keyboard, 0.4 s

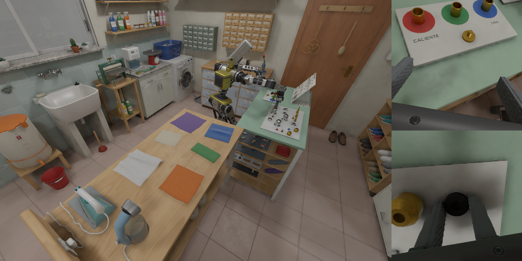R 908 926 1598, 0 100 0, 38 0 92, 31. L 872 845 2015, 34 63 -70, -90 0 -43, 110. Base. Camera 1797, 0 63 78, 100 -1 0

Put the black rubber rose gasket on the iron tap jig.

R> r13 x5
